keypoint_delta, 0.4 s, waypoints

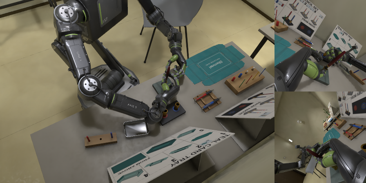R 169 783 598, -13 -1 99, 99 1 13, 9, tips 15 34 125, 24 58 125, 7 58 126, -10 43 56, -22 42 51. L 195 819 643, -57 31 -76, -80 0 60, 34, tips 15 -22 124, 23 -71 126, 6 -71 125, -10 -40 66, -22 -39 59. Base. Camera 1640, 2 84 54, 100 -3 0

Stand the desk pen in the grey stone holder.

R500506500509500501491500499t500513496i499495498m499492496r500501500l501499500 L499501500497499503504499497t500501500i500499500m500499500r500500500l500500500 B500500501
